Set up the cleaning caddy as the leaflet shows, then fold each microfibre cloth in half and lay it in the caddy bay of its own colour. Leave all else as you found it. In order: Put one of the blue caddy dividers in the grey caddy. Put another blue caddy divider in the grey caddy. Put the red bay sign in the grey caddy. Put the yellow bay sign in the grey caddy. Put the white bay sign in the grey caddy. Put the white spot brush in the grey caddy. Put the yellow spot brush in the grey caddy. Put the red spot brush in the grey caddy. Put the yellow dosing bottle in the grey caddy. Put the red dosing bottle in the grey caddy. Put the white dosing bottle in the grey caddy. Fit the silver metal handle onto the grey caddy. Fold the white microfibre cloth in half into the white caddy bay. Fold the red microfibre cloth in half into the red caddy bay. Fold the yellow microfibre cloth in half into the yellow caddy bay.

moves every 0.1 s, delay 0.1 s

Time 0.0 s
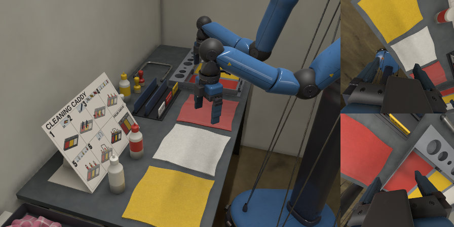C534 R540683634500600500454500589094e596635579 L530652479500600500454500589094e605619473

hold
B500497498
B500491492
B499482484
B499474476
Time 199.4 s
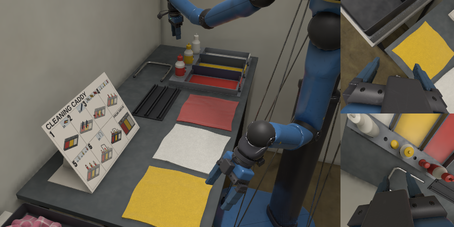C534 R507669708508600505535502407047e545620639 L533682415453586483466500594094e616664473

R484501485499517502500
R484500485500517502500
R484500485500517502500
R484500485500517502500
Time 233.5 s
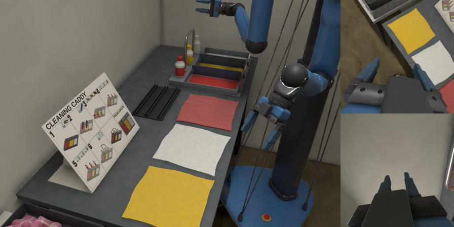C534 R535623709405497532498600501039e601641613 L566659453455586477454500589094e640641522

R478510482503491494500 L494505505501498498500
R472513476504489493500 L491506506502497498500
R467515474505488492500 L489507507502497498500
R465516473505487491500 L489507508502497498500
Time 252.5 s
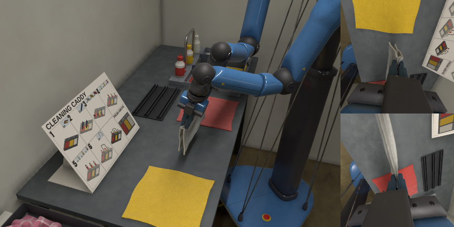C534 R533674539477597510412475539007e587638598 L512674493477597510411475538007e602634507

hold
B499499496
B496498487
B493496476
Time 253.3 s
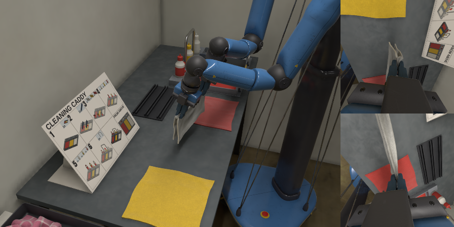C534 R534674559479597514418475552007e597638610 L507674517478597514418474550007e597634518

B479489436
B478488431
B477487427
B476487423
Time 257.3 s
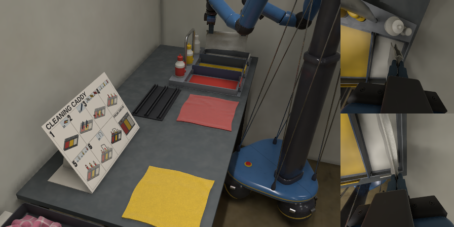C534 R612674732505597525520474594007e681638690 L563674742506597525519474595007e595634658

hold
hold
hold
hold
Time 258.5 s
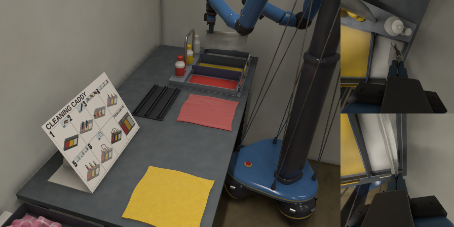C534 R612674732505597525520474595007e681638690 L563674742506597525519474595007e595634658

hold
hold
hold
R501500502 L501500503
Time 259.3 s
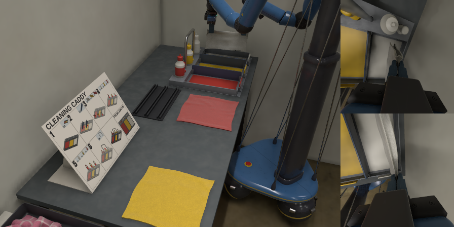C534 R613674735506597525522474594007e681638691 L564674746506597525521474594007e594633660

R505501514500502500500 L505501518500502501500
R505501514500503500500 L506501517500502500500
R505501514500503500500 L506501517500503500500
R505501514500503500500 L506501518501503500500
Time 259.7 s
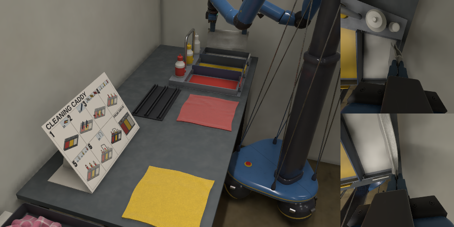C534 R615675741507597524525475593007e681638693 L567675754507597524524475594007e593631666

R505501514 L507501518501503500500
R506502514501502500500 L507502518500503500500
R506504514501503500500 L506503518500503500500
R505506513500503500500 L505506517
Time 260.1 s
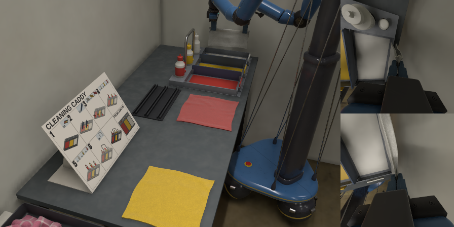C534 R618676749508597525529474592007e681638695 L570676764508597524528474592007e593626674

R504508512500502500500 L505508515500502500500
R503512509 L503511511
R502515507500501500500 L502514508
R502516505 L502516504
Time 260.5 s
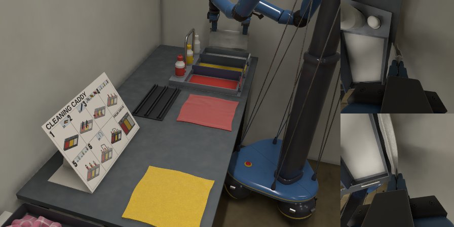C534 R619681753508597524530474592007e681637696 L572681769509597524529475592007e592623678

R501516503 L501515502
R500516498 L500515499
R499515494 L499515495
R497512490 L497513490
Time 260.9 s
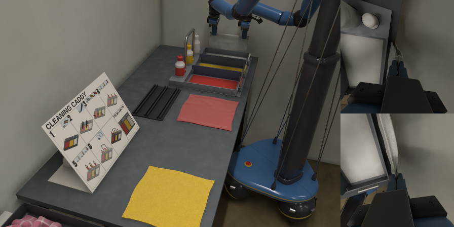C534 R619689753509597524530474592007e681638696 L572689769509597524529474592007e592622679

R496509486 L495509487
R495507484 L495507485
R495507484 L495508484
R495508485 L495508484
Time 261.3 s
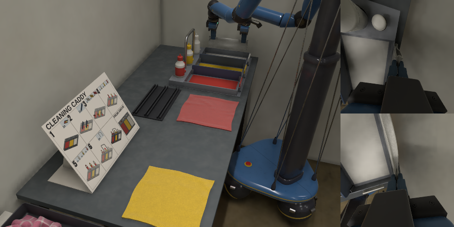C534 R617692747508597524530474592007e682638694 L570692763509597524529474592007e592625675

R495509486 L495508485
R495508486 L496509485
R495508486 L496509485
R495509486 L495509485
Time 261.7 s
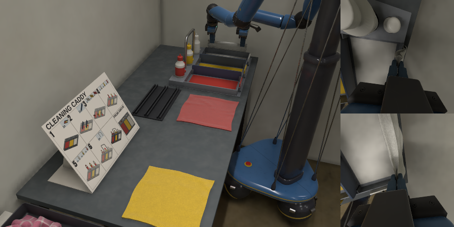C534 R614697740509597524530474592007e682638692 L568697756509597524529474592007e593629668

R495509486 L495508486
R496509486 L495508486
R496508485 L495509486
R495508485 L495510486
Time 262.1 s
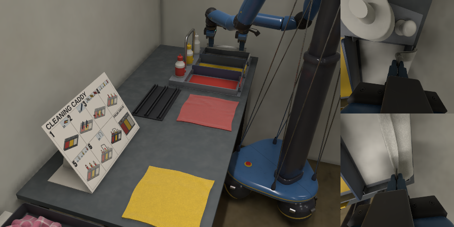C534 R612701734509597524530474592007e682638690 L565701749509597524529474592007e593632663

R495509486 L496509486
R495509487 L496509486
R495509486 L496509486
R495510486 L496509486
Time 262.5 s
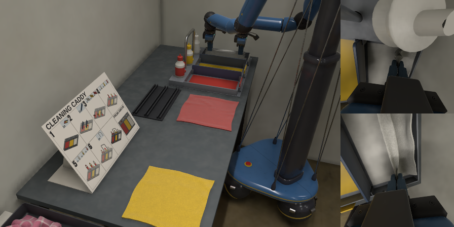C534 R610705728509597524530474592007e681638689 L563705743509597524529474592007e594634659

R495510487 L496510487
R496511487 L496511488
R496512487 L497512488
R497511489 L497511491
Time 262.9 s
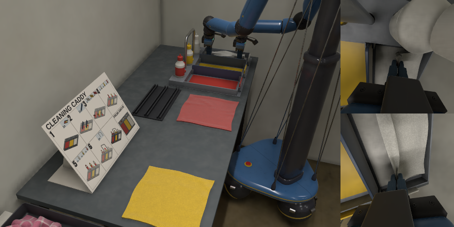C534 R608710722509597524530474592007e679638688 L562710738509597524529474592007e594635655

R497509491 L497510493
R498507494 L498507494
R499504497 L499504496
R499502499 L499502498
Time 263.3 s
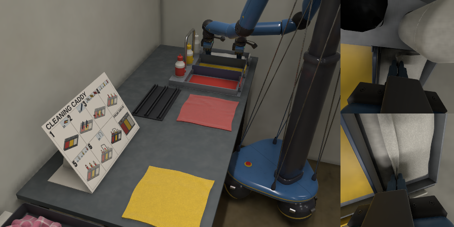C534 R607713719509597524530474592007e678638688 L561713735509597524529474592007e594635654

hold
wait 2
R501500500500500500517 L500500499500500500517
hold
hold
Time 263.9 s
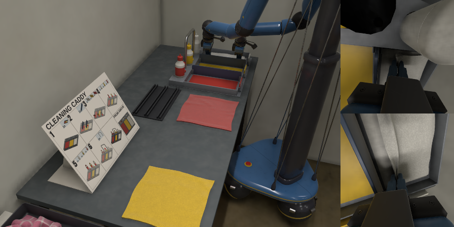C534 R607714719508597524530474592007e678638688 L560714735509597524529474592007e594635654

R500499499 L500499500
hold
hold
hold
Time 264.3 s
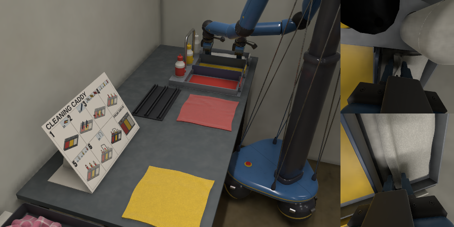C534 R607714719508597524530474592024e678638688 L560713735509597524529474592024e594635654

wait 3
R500497500 L500497500
R500493500 L501493500
R500487500 L501488500
R500482500 L500482500
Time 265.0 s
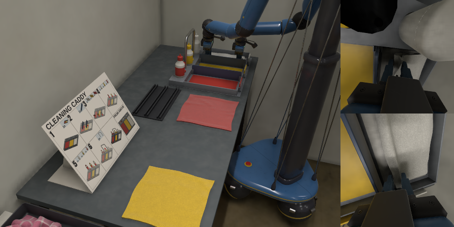C534 R607711719508597524530474592024e678638688 L561711735509597524529474592024e594636654

R500478500499500501500 L499478500499500501500
R500476499498500501500 L500476499498500501500
R500476499497500500500 L501476499498500501500
R500477500498500500500 L500476499497500501500
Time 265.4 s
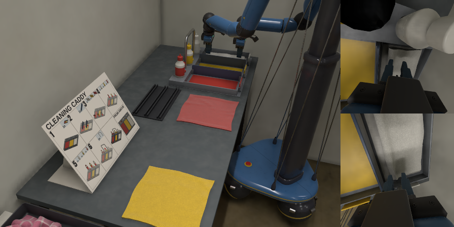C534 R607701719507597522531477592024e680638687 L560701735508597523530476592024e595636652

R500477500498500501500 L500477499
R500477499497500501500 L500477500498500500500
R500478498 L500478499497500501500
R500480499498500500500 L499480499
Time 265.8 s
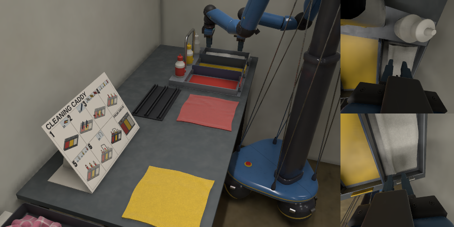C534 R607691719506598518531481593024e681638688 L560691734506598519530480593024e595636653

R500485499 L499485499498500500500
R500490500499500500500 L499490499
R500494500 L500494499
hold
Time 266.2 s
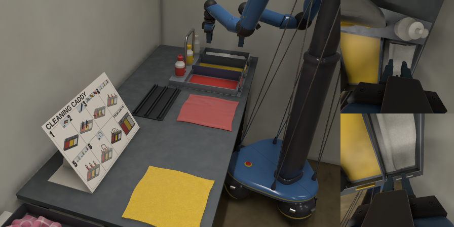C534 R607685718506598516531483594024e680638688 L560685734506598517530482594024e595636654

L500499500
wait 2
B499501500
B497503500
B495506500
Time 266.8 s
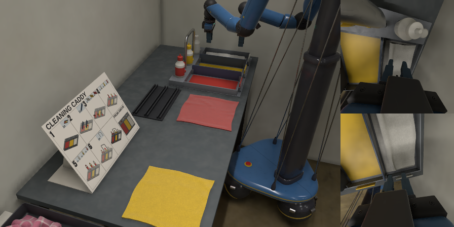C534 R607685718506598516531483594024e680638687 L560685734506598517530482594024e595636654

B492509500
B489512500
B486515500
B484518500
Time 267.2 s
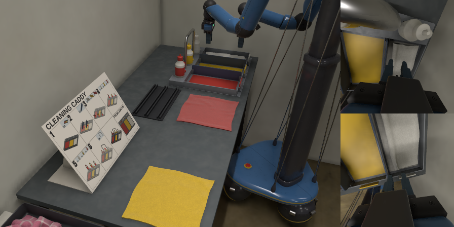C534 R605685714506599516531483594024e679638683 L559685729506598517530482594024e593636649

B482520500
B479522500
B477525499
B475528499
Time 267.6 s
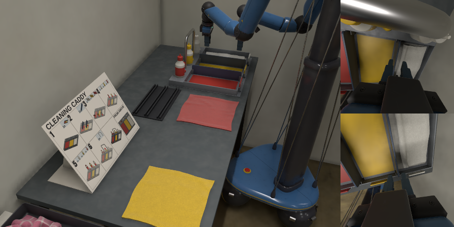C534 R602685702506598516531483594024e675638672 L555685717506598517530482594024e590636638

B473530500
B471531500
B470533500
B468535500
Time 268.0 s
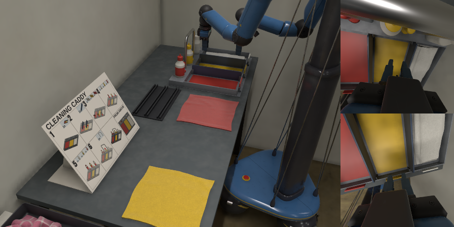C534 R597685685506598516531483594024e670638655 L550685701506598517530482594024e585636621

B467536500
B466537499
B466538499
B465539500
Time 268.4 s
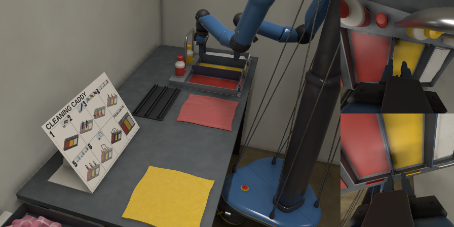C534 R590685661506598516531483593024e662638628 L543685677506598517530482594024e577636595

B464539500
B464539500
B465539500
B465539500
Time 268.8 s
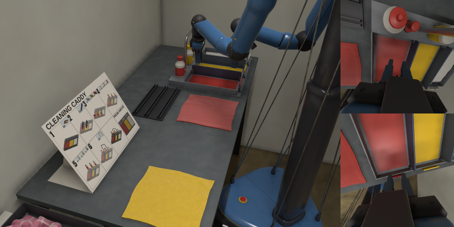C534 R584685642506598516531483593024e657638611 L537685657506598517530482594024e572636578

B465538499
B466537499
B467536500
B468535500
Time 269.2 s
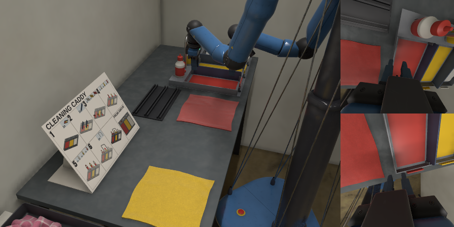C534 R577685619506598517531482593024e650638589 L530685635506598517530482594024e565636556

B470533500
B471532500
B473530500
B475528500
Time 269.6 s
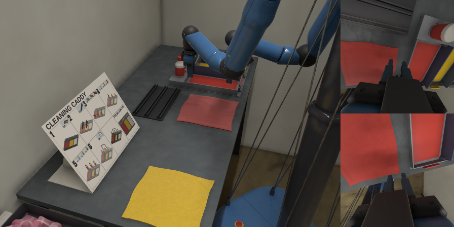C534 R570685598506598517531482593024e643638565 L524685613506598517530482594024e558636532

B477526500
B478523499
B481520499
B484518500
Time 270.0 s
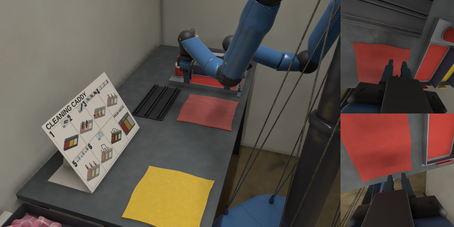C534 R566685583506598517531482593024e639638552 L519685599506598517531482594024e554636518

B486515500
B488512500
B492510500
B495507500
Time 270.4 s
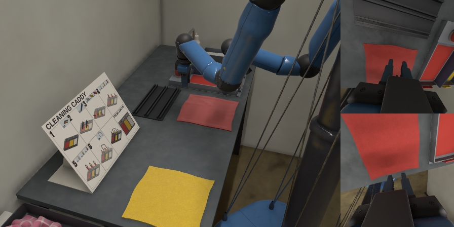C534 R564685576506598517531482593024e637638546 L517685592506598517531482594024e552636512

B497503500
hold
hold
hold
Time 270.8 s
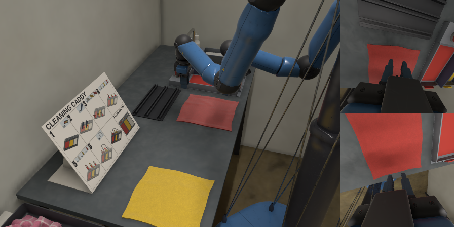C534 R563685574506598517531482593024e636638543 L516685589506598517530482594024e551636510

hold
hold
hold
hold
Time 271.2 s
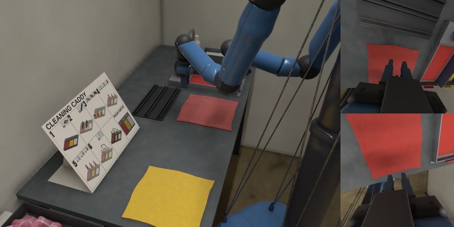C534 R563685574506598516531483593024e636638543 L517685590506598517531482594024e551636510

R501504501499500500536 L501504501499500500536
R503509502498500501500 L503509501498500501500
R504514502497500501500 L505514502497500501500
R505518502496501501500 L506518502496501501500
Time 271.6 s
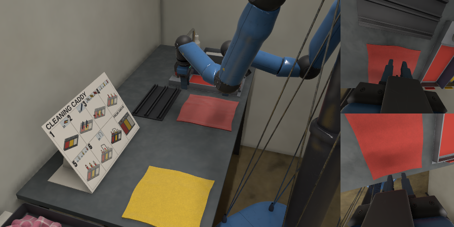C534 R564688574505599514531485594038e638638544 L517688590505599515531484594032e551635511

R506520502496501502500 L506521502496501502500
R507521503496500502500 L505521503496500502500
R507522503496500502500 L506520504496500502500
R507522502496501502500 L507520504496501502500
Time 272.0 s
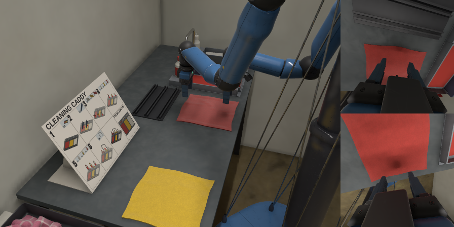C534 R567697575503600508532491594060e641639544 L520697591503600508532491594060e551634515

R506521502495501502500 L506521503496501501500
R505521503495500501500 L505521502496500501500
R504521502497500501500 L505522501497500501500
R503521501 L504522502498500501500
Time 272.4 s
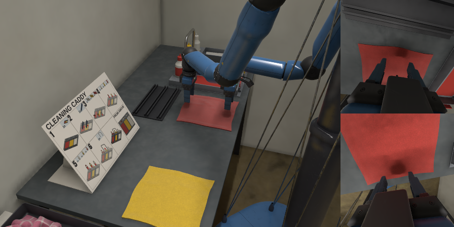C534 R569707577501600501533499594060e642639545 L522707593501600502532498595060e551632520

R502520500 L502520501
R501517500 L500517500
R500512500 L499512499
R499508500 L499507500
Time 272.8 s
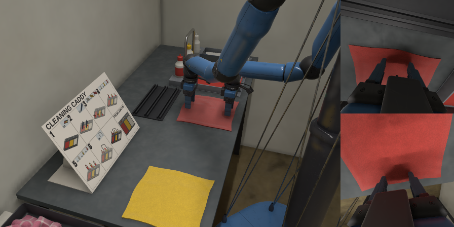C534 R570715577500600501533499594060e641639545 L523715593501600500532500595060e550630523

L500503500
R500501500499500500500 L500501500
hold
hold
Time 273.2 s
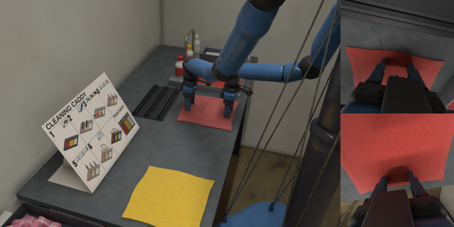C534 R570717577500600500533500594060e640639545 L523717593501600500532499595060e550630523

hold
L500501500
R501502500 L500502500
R501503500 L500502500
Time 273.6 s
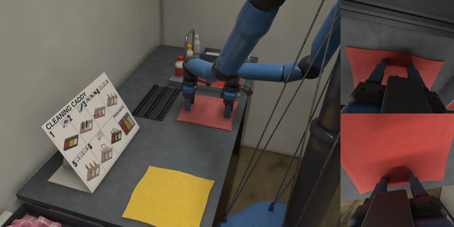C534 R570717577500600500533500594060e640639545 L523717593501600500532499595060e550630523

R500503499 L500503500
R500503499 L500503500
R500503500 L500503500
R500503500500500500500
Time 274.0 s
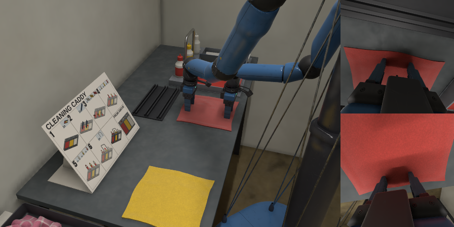C534 R570718577500600500533500594060e640639546 L523718593500600500532500595060e550629524

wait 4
R500503500500500500497 L500503500500500500497
hold
hold
R500502500499500500497
L500503500500500500497
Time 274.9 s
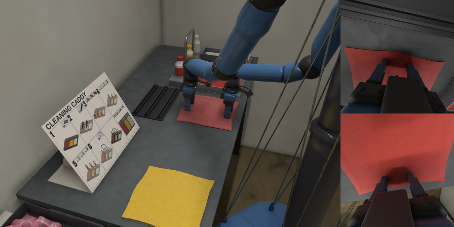C534 R570718577500600501533499594058e640639545 L523718593500600500532500595058e550629524

R500503500500500500497
L500503499500500499497
R501503500500500500497
L500503499500500500497
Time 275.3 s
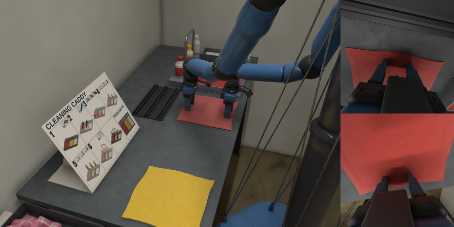C534 R570718577500600500533500594052e640639545 L523718593501600500532499595054e550629524

R501503500500500500497
L501503500500500500497
R500503500499500499497
L500504500500500500497
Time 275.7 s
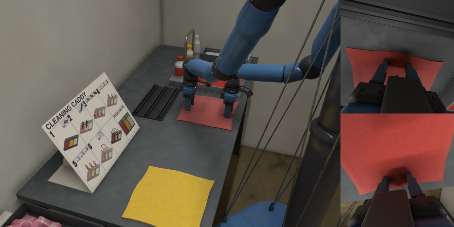C534 R570718577499600501533500594050e641639545 L523718593500600500532500595050e550630524

R501503500500500500497
L500503499500500499497
R500503500500500500497
L501503500500500500497
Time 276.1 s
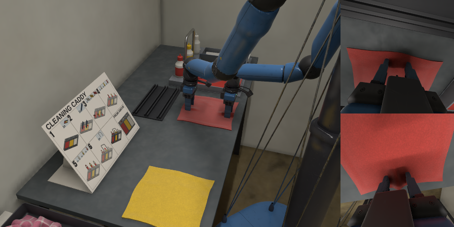C534 R570718577500600500533500594046e640639545 L523718593500600501532499595046e550629524

R501503500500500500497
L500503499500500500497
R501503500499500499497
L500504499500500499497
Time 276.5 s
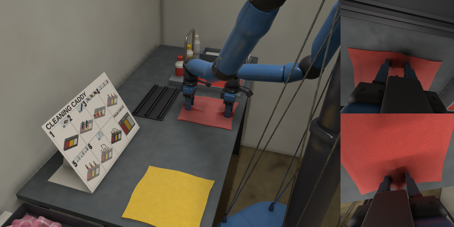C534 R570718577499600501533500594043e641639545 L523718593500600501532499595042e550630524

R501503500500500500497
L501503500500500500497
R501503499500500500497
L500503500500500500497
